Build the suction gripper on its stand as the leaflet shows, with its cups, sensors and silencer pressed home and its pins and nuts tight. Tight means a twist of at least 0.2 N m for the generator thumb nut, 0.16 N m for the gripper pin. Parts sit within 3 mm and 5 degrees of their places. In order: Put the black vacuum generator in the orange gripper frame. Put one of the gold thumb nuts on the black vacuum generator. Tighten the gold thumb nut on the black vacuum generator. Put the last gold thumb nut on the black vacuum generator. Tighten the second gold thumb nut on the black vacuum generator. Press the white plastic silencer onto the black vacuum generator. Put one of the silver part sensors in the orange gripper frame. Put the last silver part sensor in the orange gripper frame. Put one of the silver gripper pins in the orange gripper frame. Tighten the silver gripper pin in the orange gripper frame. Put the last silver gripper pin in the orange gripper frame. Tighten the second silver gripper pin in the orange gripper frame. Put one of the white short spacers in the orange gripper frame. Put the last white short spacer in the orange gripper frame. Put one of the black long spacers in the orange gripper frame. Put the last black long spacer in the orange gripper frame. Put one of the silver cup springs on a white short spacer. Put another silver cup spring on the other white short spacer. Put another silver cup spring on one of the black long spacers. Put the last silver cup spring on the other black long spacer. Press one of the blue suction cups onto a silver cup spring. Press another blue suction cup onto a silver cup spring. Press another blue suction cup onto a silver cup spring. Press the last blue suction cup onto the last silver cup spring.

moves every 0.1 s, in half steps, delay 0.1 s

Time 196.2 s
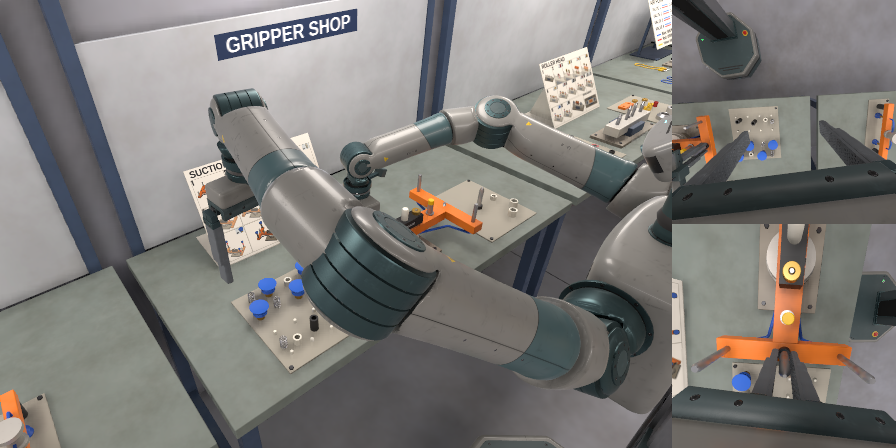C536 R514694486501600500557500418025e597611503 L469631401500600500428500431128e513571328

R502454498
R502442502500498500500
R500422502500486500500
R502404500500472500500
R520398512500462500500
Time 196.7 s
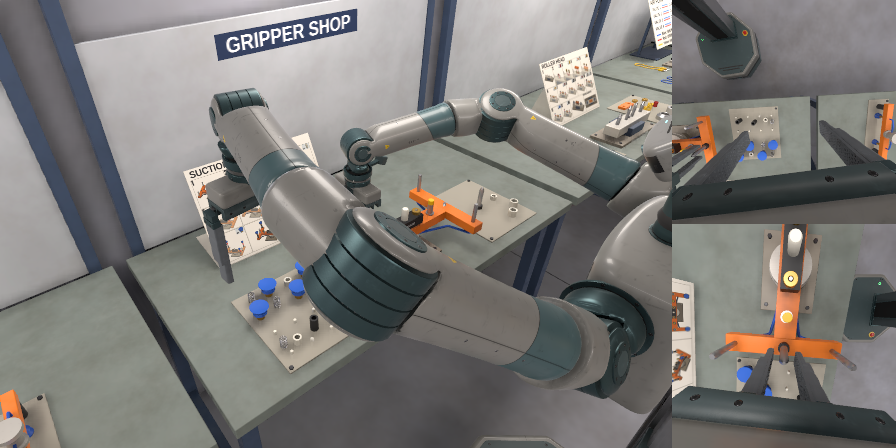C536 R514684486500600500559500419038e598606502 L469631401500600500428500431128e513571327

R543408532500458500504
R571440557500458500500
R590476575500458500500
R601506581500456500497
R603520581500456500500
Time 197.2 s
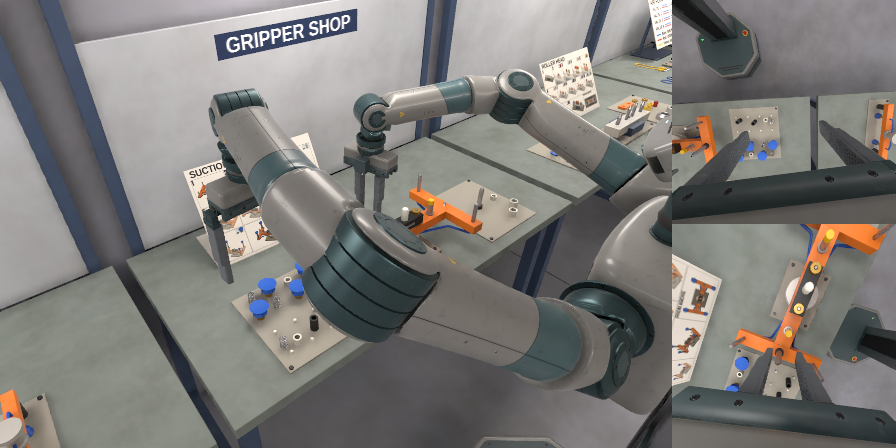C536 R524667494500600500581500442042e609597509 L469631401500600500428500431128e513571327

R604526577500456500500
R604526577500458498500
R604526577500458498500
R604524577498458498500
R602526579498458500500
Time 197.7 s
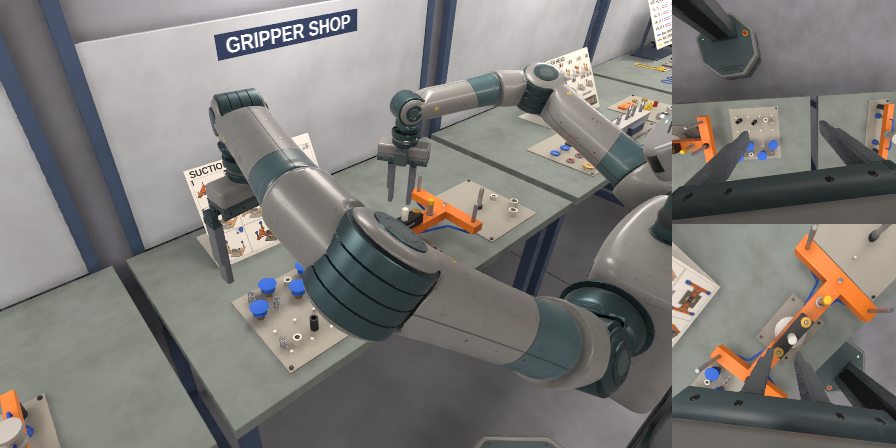C536 R549673514500600501597501475039e636601530 L469631401500600500428500431128e513571327

R602526579500458500500
R602526577500458500500
R600524575500458498500
R598522576500458498500e590524528
R596520578500456498500
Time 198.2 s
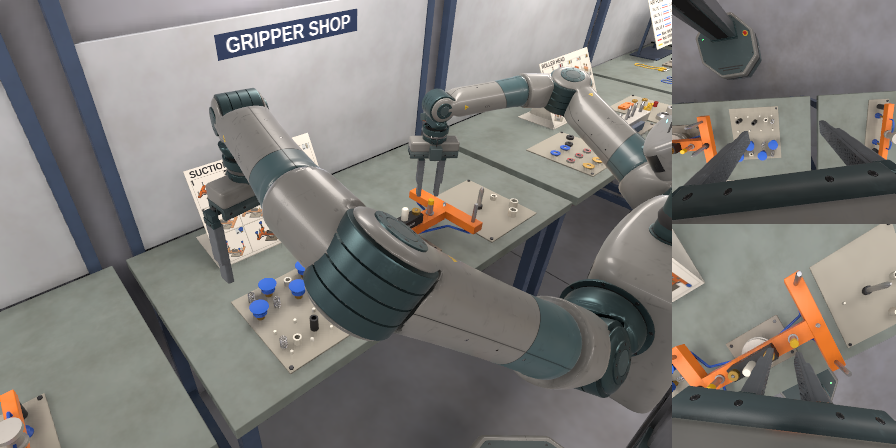C536 R569679529499600500600501505039e654606539 L469631401500600500428500431128e513571327

R596520578500456500500
R600522577500458500500
R600522575500458500500
R600522575500458500500
R600520577500456498500e582526505
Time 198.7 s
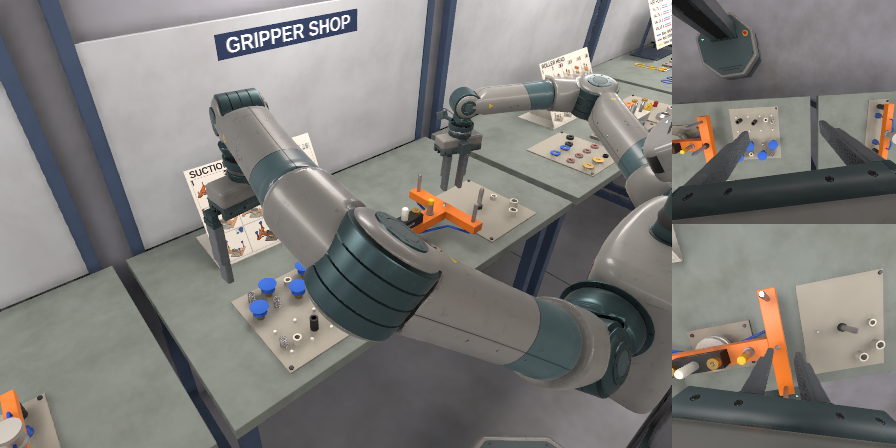C536 R590684547499600500593501537039e676613543 L469631401500600500428500431128e513571327

R602522577502456498500e581524500
R602522579502458500500e580524498
R600526577500458500500
R587532568500458500500
R571538555500456498500
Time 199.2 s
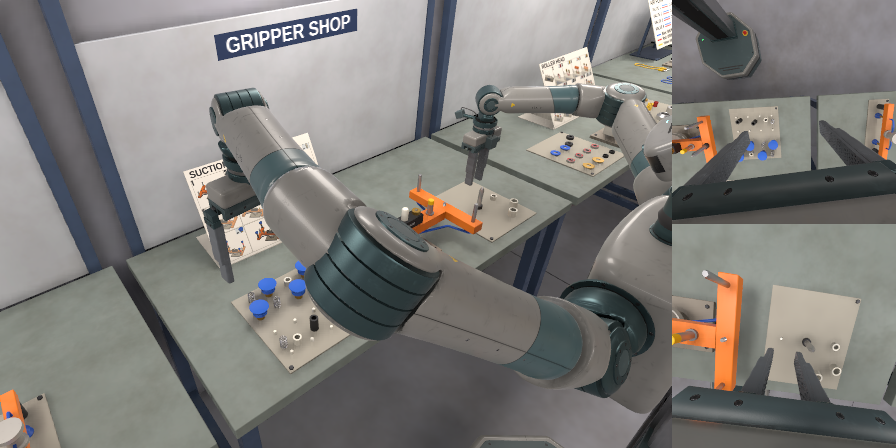C536 R615690566499600500573501568039e699620543 L469630401500600500428500431128e513571327

R546538537502456500500
R527534521502460500500
R511522508502472500500
hold
hold
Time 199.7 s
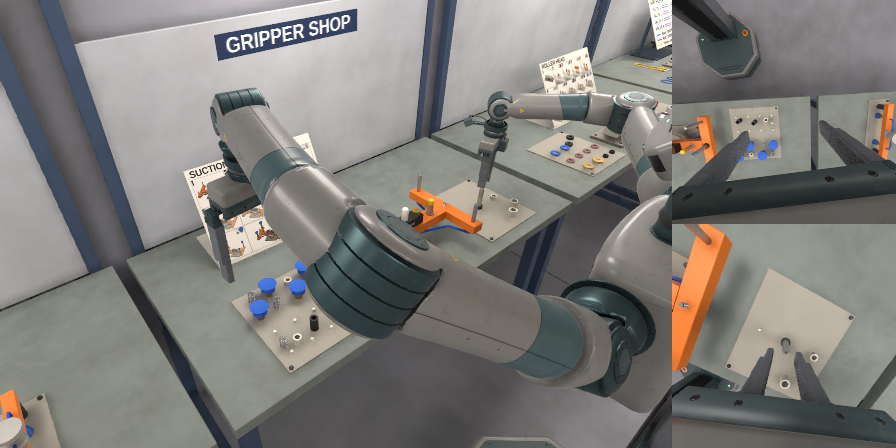C536 R623697572499600500552500585039e703624543 L469631401500600500428500431128e512571327

hold
hold
R502510500
R502526502
R502544502
R502556502
